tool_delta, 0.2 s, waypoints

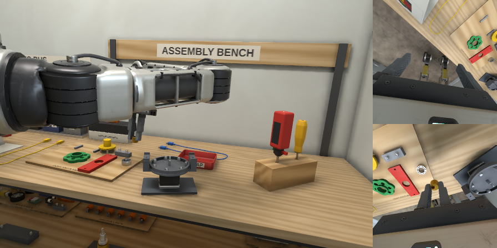R -155 210 731, -8 98 -19, 92 0 -39, 18. L -585 38 687, 0 100 0, 97 0 25, 110. Base. Camera 1176, 1 22 98, 100 -5 0

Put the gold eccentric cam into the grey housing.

R488542497494500470483 L500500500 B500500500
